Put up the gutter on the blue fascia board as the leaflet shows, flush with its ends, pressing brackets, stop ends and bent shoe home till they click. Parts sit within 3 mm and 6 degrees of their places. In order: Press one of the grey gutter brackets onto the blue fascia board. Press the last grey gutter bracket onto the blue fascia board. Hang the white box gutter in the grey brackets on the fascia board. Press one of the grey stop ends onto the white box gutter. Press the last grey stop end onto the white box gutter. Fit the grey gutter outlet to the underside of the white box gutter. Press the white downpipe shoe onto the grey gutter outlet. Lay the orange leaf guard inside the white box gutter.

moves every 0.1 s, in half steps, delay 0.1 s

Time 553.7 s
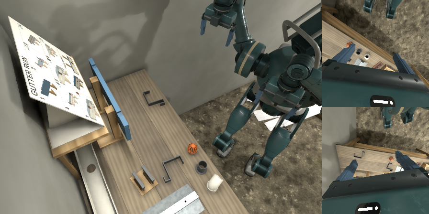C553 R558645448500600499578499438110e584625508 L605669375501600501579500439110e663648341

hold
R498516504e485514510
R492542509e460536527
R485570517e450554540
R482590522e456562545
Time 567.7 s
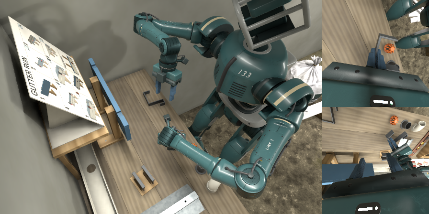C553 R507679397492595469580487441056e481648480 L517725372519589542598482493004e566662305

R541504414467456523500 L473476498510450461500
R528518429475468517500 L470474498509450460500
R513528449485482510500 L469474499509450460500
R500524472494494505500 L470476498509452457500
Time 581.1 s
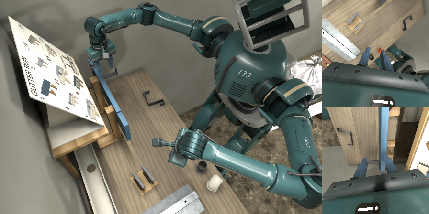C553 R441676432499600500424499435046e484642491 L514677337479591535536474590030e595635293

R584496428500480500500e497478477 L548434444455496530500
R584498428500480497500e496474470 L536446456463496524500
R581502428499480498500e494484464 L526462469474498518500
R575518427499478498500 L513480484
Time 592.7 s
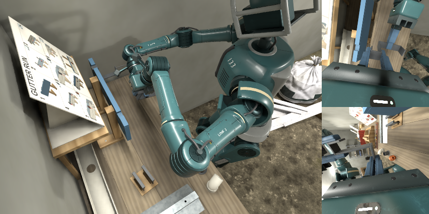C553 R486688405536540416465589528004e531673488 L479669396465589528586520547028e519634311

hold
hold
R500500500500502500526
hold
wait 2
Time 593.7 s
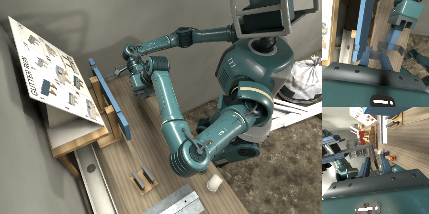C553 R486688405535540416465589528030e531673489 L479669396465589528586520547028e519634311

R477476551 L493504495497500492500
R477476554 L483510488489498483500
R482482542500498500500 L468520479480496472500
R492492522 L458526470474494464500e466482547
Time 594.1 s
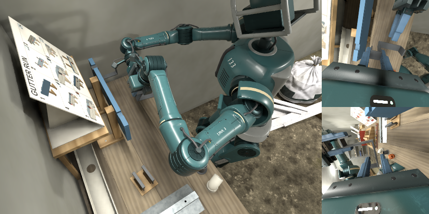C553 R482684414535540415465589528030e531669491 L477670395470592525587516546028e518633312

L451528465472492461500
L447524465474494467500
L449524469481496477500
L454524470490498487500
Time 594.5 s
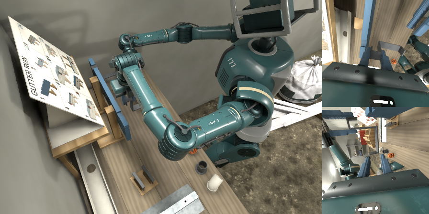C553 R481683416536540416465589528030e530668491 L468675388494600506587502549028e511631323

L468526479
L484530490
L495526497
hold
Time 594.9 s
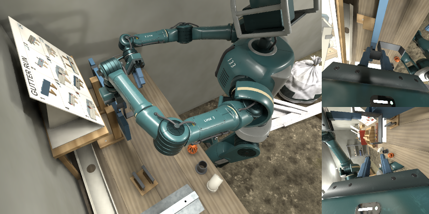C553 R481683416536540416465589528030e530668491 L461681384500600501587499549028e508633326

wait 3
L500500500
hold
hold
L494504502508500507500
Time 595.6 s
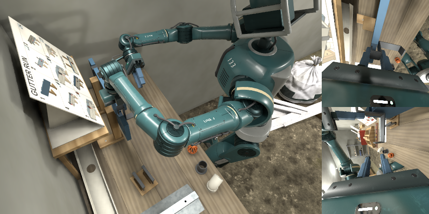C553 R481683416536540416465589528030e530668491 L460683384500600501587500549028e508634326

L488508502518500513500
L488512502525500516500
L491516502524500514500
L494526502515500509500
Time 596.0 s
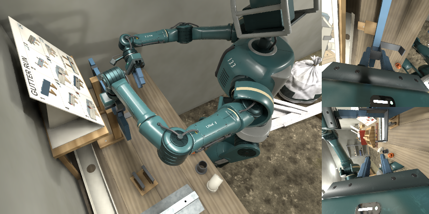C553 R481683416536540416465589528030e530668491 L459685384491599514587500549028e510636320

L496534501505500503500
L497534500
L497528500
L499518498
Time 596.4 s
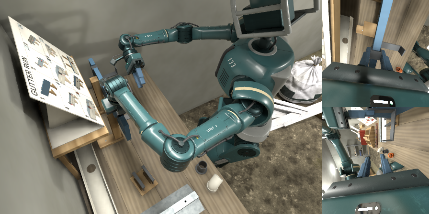C553 R481683416536540416465589528030e530668491 L458691385489598519587500549028e512640317

L499512498
L502506493
L504502489497500500500
L504504489489500496500
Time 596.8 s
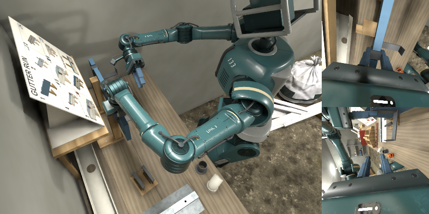C553 R481683416536540416465589528030e530668491 L459693384489598519587500549028e512641317

L504506492480500491500
L502508493474500487500
L502508496474500487500
L500506497483500491500
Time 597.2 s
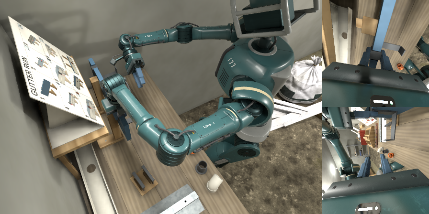C553 R481683416536540416465589528030e530668491 L459694383496600506587500549028e509640321

Le494488515
hold
hold
L500506500
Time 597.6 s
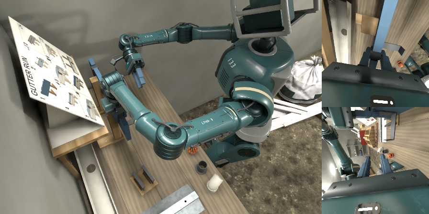C553 R481683416536540416465589528030e530668491 L459694383499600501587500549028e507638325

L499514498
L499516498
L499518498
L499520498
